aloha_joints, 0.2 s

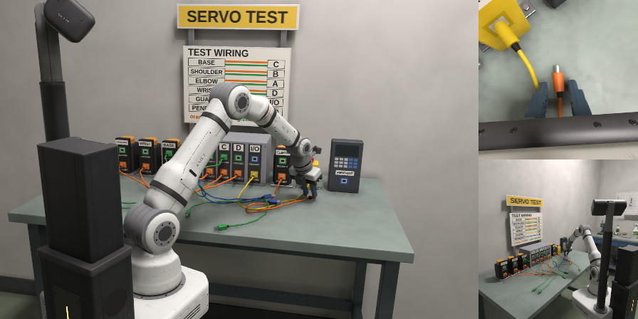R joints 17 36 89 2 29 -5, 723 -194 25, 43 -11 -90, -24 -97 0, 28. Torso joints 386. Base. Camera -670 -654 557, 84 47 -27, 49 -87 2
[0.291, 0.633, 1.547, 0.042, 0.506, -0.079, 0.26, 0.386, 0.000, 0.000, 0.000]

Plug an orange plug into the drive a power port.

[0.291, 0.643, 1.550, 0.042, 0.494, -0.075, 0.26, 0.386, 0.000, 0.000, 0.000]
